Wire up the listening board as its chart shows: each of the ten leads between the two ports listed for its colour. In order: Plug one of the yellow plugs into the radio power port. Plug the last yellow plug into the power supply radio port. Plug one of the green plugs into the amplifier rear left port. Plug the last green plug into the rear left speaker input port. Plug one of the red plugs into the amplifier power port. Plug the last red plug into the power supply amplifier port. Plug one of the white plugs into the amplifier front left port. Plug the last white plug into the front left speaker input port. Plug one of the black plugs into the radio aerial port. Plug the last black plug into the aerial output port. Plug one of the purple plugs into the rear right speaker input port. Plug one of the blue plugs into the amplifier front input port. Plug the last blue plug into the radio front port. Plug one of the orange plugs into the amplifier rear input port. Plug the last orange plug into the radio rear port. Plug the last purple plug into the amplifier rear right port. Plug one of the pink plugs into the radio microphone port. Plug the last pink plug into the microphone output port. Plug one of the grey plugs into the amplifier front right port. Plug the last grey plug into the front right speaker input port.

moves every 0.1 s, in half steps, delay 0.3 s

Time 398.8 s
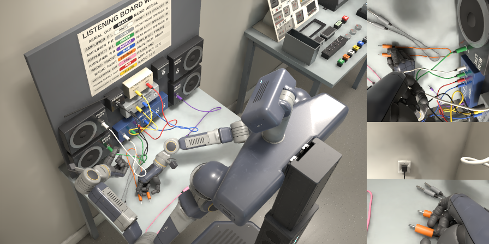C553 R472900449503585447406485469008t518530606i518562608m506543574r490540566l479539559e569849499 L448836462539497592489401502013t518472606i518433608m507456574r490460566l479461559e480837367

Rt499504500
Rt499504500i500502500
Rt499504500
hold
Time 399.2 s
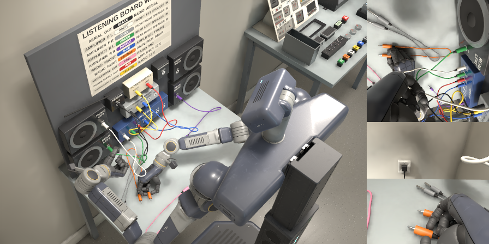C553 R472900449503585447406485469004t519532606i518559608m506543574r490540566l479539559e569849499 L448836462539497592489401502013t518472606i518433608m507456574r490460566l479461559e480837367

R506498497t499502498i500496498m500500499
R517492494t500508495i502490494m500500497r500500497l500501498
R531486492500502500500t502512493i503486492l501500497e529510509
R544484499499512494500t501509495i502490495m500500497r500500497l501501497e550518510
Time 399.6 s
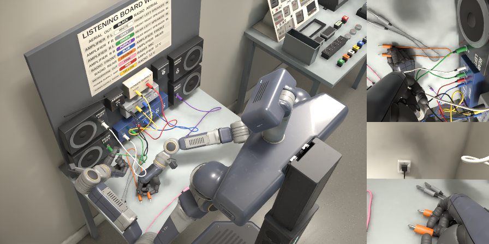C553 R472900449503585447406485469001t518536606i518561608m506543574r490540566l479539559e569849499 L448836462539497592489401502013t518472606i518433608m507456574r490460566l479461559e480837367

R551482506499526490500t500506497i499493497m500500497r500500497l501501498e566526498
R552482514499532488500t500507496i498492496m500500497r500500497l501501498
R549484520496534486500t501509495i501491495m500500497r500500497l500500498
R545488525498534484500t501511494i502489494m500500497r500500497l500500498
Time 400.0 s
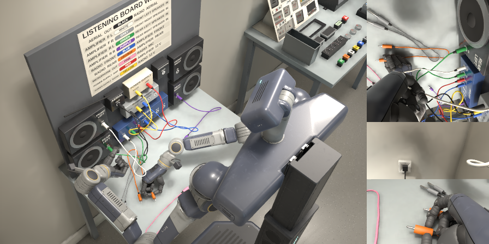C553 R478898449503585447405486473000t518536606i522559607m506543571r490540563l479539556e576851500 L447836462539497592489401502013t518472606i518433608m507456574r490460566l479461559e480838367

R544490529498534484500t502512493i503488493m500500497l500500498
R544492533498534484500t502514492i503486492m500500497r500501497l500501498
R544492535498536484500t502515490i502485490m500500497
R542492535498536484500m500501498l500501499
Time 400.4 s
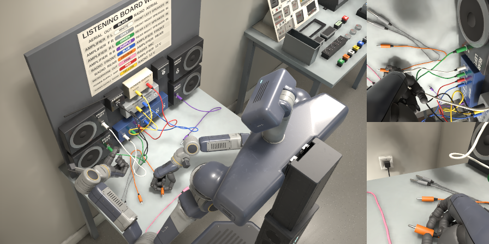C553 R488895453497584446400496499000t518536606i518559607m506544567r490540560l479540554e592858494 L448836462539497592489401502013t518472606i518433608m507456574r490460566l479461559e480837367

R542494535500534484500t502517490i503484490r500501499l500501499
R541494535500534484500m500501499
R541494537498534484500
R541494537498534484500r499501499
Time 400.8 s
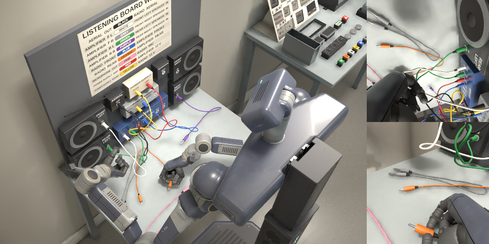C553 R496892460492584446404507526000t518537605i518559607m506544563r490541557l478541552e603862478 L448836462539497592489401502013t518472606i518433608m507456574r490460566l479461559e480837367

R539494538498534484500
R537492540498534484500
R537492540498534484500
R535492542491532489500
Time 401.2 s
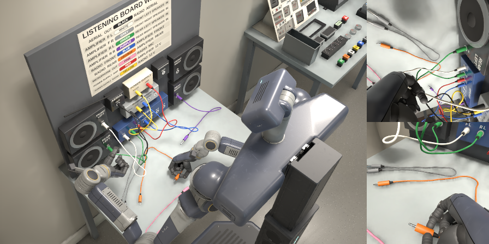C553 R504891468487584448415517550000t518537606i518559608m506545563r490542556l478542551e607861462 L448836462539497592489401502013t518472606i518433608m507456574r490460566l479461559e480837367

R533492542481530496500e492494467
R531492543476528499500t501514492r500501500
R529492543476528501500t500510495i502489493r500501499
R529492543478528501500t500506497i501492496
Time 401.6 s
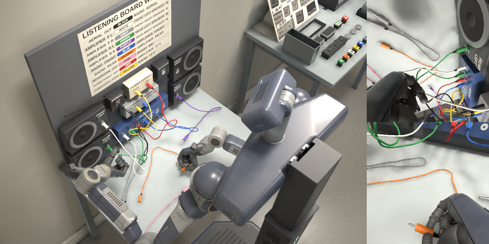C553 R511889477482584448433528569000t518537606i518559608m506545563r490543556l478542551e608860455 L448836462539497592489401502013t518472606i518433608m507456574r490460566l479461559e480837367

R529490543478530499500
R528490545476530499500i502492495
R526490545476528501500
R524490546478528501500
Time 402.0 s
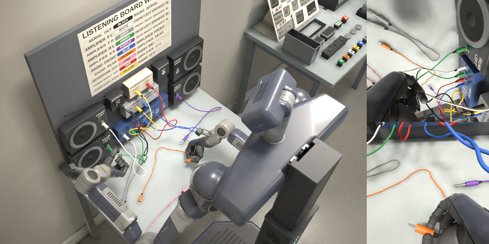C553 R517887487468572439451542576000t517537606i518559608m506545563r490543555l478542551e606859450 L448836462539497592489401502013t518472606i518433608m507456574r490460566l479461559e480838367

R522490546478528501500
R518490548476530501500
R516490548476530499500
R510490549476528499500
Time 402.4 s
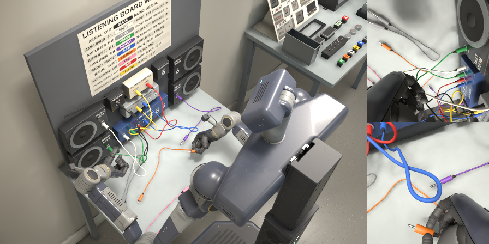C553 R521884496455562436466554577000t517536606i519559608m506545563r490543555l478542551e604860452 L448836462539497592489401502013t518472606i518433608m507456574r490460566l479461559e480838367

R504490550476528501500
R498490549478530501500
R490488548478530501500
R481488545478530501500
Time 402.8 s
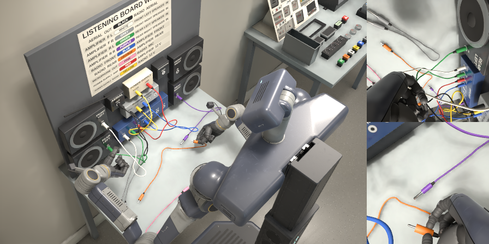C553 R523882507441551437483568571000t517536606i519559608m506545563r490543555l478542551e603861459 L448836462539497592489401502013t518472606i518433608m507456574r490460566l479461559e480838367

R474492539476530501500
R468494534476530501500t500509495i501490494r500500501
R464492533478530501500t500508496i501491495
R459492527478530501500t500509495i502489494
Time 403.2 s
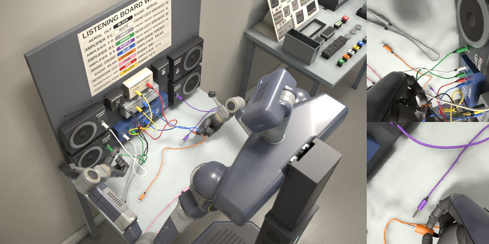C553 R519879519426539445500581558000t517536606i519559608m506545563r490543555l478542551e605862473 L448836462539497592489401502013t518472606i518433608m507456574r490460566l479461559e480838367

R456494523476530501500t501511494i503488492
R456494521476530501500t501513493i503486491
R454492518476530501500t502514492i502485490e491488545
R449492514478528501500t502513492i499487492r500500499e487488546
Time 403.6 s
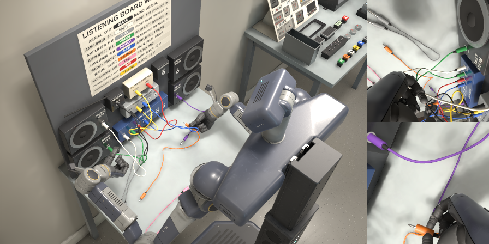C553 R511877525416531455510589544000t517537606i518558608m506545563r490543556l478542551e605861482 L448836462539497592489401502013t518472606i518433608m507456574r490460566l479461559e480838367

R443492511480526500500t503515491i502486491e479486547
R426492501488516501500t502516490i503484490
R412490492496506500500
R419490483
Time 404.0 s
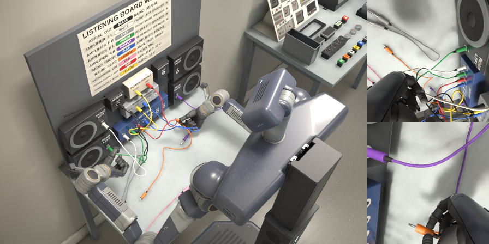C553 R498876530407524472518596522000t517537606i519558607m506545563r490543556l478542551e601858494 L448836462539497592489401502013t518472606i518433608m507456574r490460566l479461559e480837367

R437492479
R468494486
hold
Rt503515491i502486491
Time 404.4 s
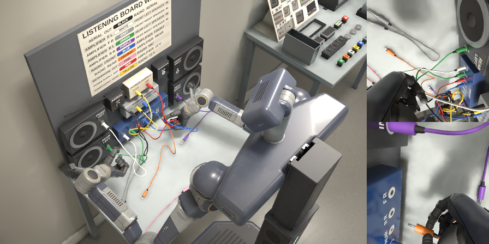C553 R482874528406523475519597517000t517537606i520557607m506545563r490543556l478542551e593854503 L448836462539497592489401502013t518472606i518433608m507456574r490460566l479461559e480837367

Rt502510494i501490494
R502500500t501507496i501493496
hold
hold
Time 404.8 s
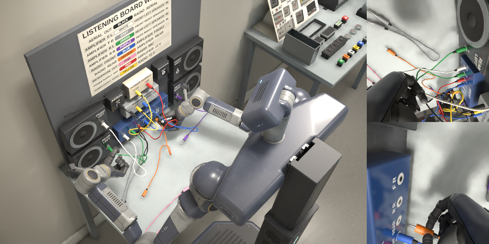C553 R478874527406523475519597518000t517536606i519557607m506545563r490543556l478542551e591853504 L448836462539497592489401502013t518472606i518433608m507456574r490460566l479461559e480837367

R495502505502494502500
R487506510502490504500
R487504512502492502500
R491500511
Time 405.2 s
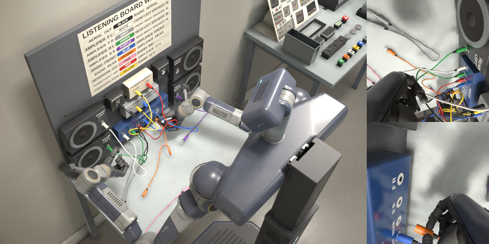C553 R478874527406523475518597518000t517536606i519557607m506545563r490543556l478542551e590853505 L448836462539497592489401502013t518472606i518433608m507456574r490460566l479461559e480837367

R493498509
R493498509
R497498508
R503496510
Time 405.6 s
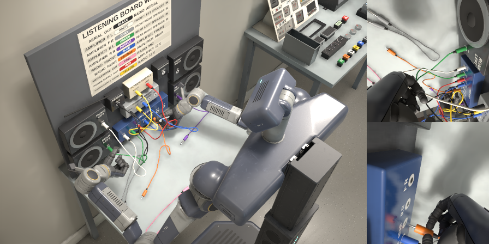C553 R475875529407522471517597520000t517536606i519557607m506545563r490543556l478542551e588851507 L448836462539497592489401502013t518472606i518433608m507456574r490460566l479461559e480837367

R505496509
R505496509t502509495i501491495
Rt502511494i501490494
R500498504t502513493i502488493
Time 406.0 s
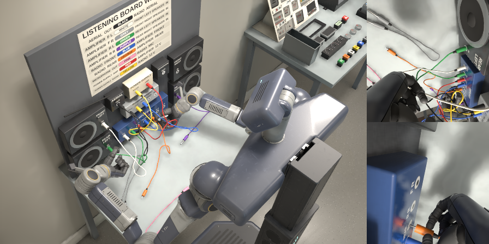C553 R474875530407522471517597520000t517536606i519558607m506545563r490543556l478542551e587850508 L448836462539497592489401502013t518472606i518433608m507456574r490460566l479461559e480837367

R493496507t503515491i503487492
R487494512t503516490i503485491
R488494516t503517490i503484490
R490494515
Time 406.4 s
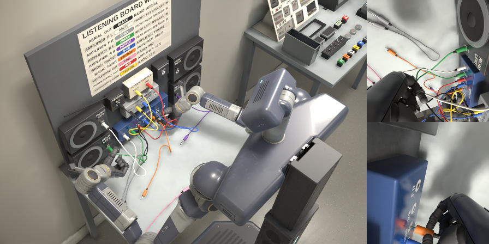C553 R474875531407522470517597520000t516536606i518558607m506545563r490543556l478542551e587850509 L448836462539497592489401502013t518472606i518433608m507456574r490460566l479461559e480837367

R488492518
R488490518
R490490517
hold
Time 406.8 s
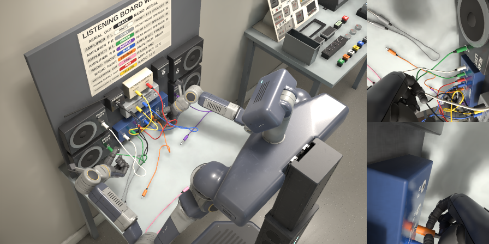C553 R472875532407523470517596520000t515537606i519558608m506545563r490543556l478542551e585849510 L448836461539497592489401502013t518472606i518433608m507456574r490460566l479461559e480837367

R493492511
hold
hold
R501494506t507516491i503483488
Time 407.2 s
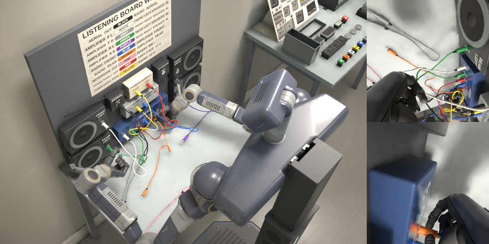C553 R471874534407523470518596519000t513537605i519559609m506545563r490543556l478542551e584848511 L448836462539497592489401502013t518472606i518433608m507456574r490460566l479461559e480837367

R502494502e507500505
R506496497e508500503
R508498497500500502500
R508498497
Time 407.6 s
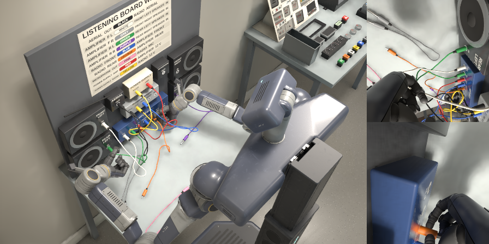C553 R471874534407523471517597520000t513537605i519559609m506545563r490543556l478542551e584848511 L448836462539497592489401502013t518472606i518433608m507456574r490460566l479461559e480837367

hold
hold
Rt504512493i503487491 L509462509500504514500
Rt501504498i501495497 L512424519499510528500
